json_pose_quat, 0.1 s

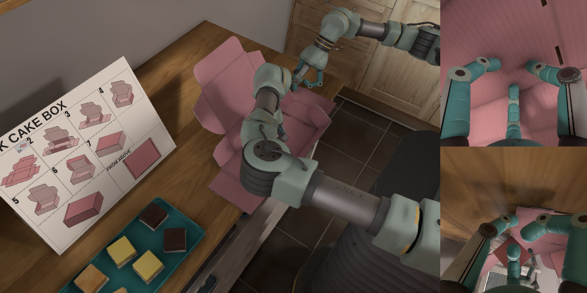R 581 -249 876, 16 51 -85, -90 42 8, 9, tips 0 -1 147, 16 9 109, -16 9 108. L 539 27 878, 0 -1 -100, -2 100 -1, 41, tips 0 28 147, 27 -14 147, -24 -14 147. Base. Camera 246 633 1686, 37 -50 -78, -80 -61 1
{"right": {"position": [0.581, -0.249, 0.876], "rotation": [0.209, -0.508, 0.816, 0.180], "gripper": 0.009, "thumb": [0.000, -0.001, 0.147], "index": [0.016, 0.009, 0.109], "middle": [-0.016, 0.009, 0.108]}, "left": {"position": [0.539, 0.027, 0.878], "rotation": [0.002, 0.011, -1.000, 0.003], "gripper": 0.041, "thumb": [0.000, 0.028, 0.147], "index": [0.027, -0.014, 0.147], "middle": [-0.024, -0.014, 0.147]}, "base": [0.000, 0.000, 0.000]}

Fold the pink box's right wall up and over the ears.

{"right": {"position": [0.581, -0.250, 0.873], "rotation": [0.204, -0.508, 0.817, 0.181], "middle": [-0.017, 0.009, 0.108]}, "left": {"position": [0.540, 0.026, 0.874], "rotation": [0.001, 0.011, -1.000, 0.002], "index": [0.024, -0.016, 0.147]}}
